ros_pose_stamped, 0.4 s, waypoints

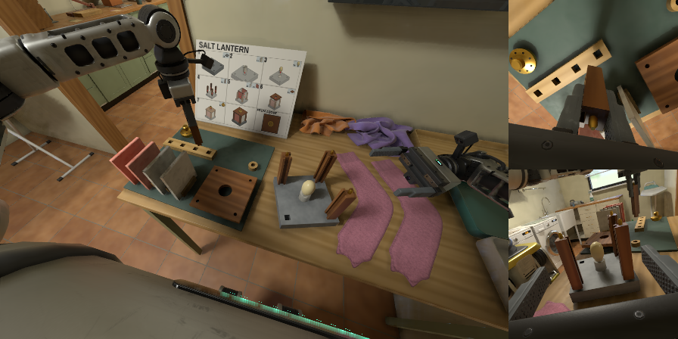R 437 -236 142, -28 96 -1, 96 28 0, 110. L 478 300 171, 0 0 -100, -79 -62 0, 23. Base. Head 14 52. Camera 113 18 469, 60 15 -79, 24 -97 0
right_pose: {position: {x: 0.4372, y: -0.2361, z: 0.1418}, orientation: {x: -0.425, y: -0.569, z: -0.421, w: 0.565}}
right_gripper: {position: 0.1100}
left_pose: {position: {x: 0.4776, y: 0.2996, z: 0.1709}, orientation: {x: -0.899, y: 0.438, z: 0.000, w: 0.001}}
left_gripper: {position: 0.0234}
base: {forward: 0.0000, left: 0.0000, turn_left: 0.000}
head: {pan: 0.245, tilt: 0.906}

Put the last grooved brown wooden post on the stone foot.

right_pose: {position: {x: 0.4372, y: -0.2362, z: 0.1419}, orientation: {x: -0.425, y: -0.569, z: -0.421, w: 0.565}}
left_pose: {position: {x: 0.4495, y: 0.2202, z: 0.1688}, orientation: {x: -0.776, y: 0.630, z: 0.002, w: -0.001}}
left_gripper: {position: 0.0004}
base: {forward: -0.0001, left: 0.0000, turn_left: 0.000}
